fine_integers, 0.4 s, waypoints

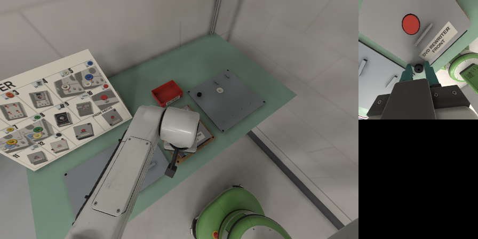R 580 96 54, -1 1 -100, -66 -75 0, 34. Base. Head -34 64. Camera 493 160 540, 36 -25 -90, -57 -82 0
57982,9573,5430,-29364,11013,123,3382,0,0,0,-6019,11190

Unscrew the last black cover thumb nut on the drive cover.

57976,9608,5475,-28683,12682,115,3382,32,14,0,-6017,11190
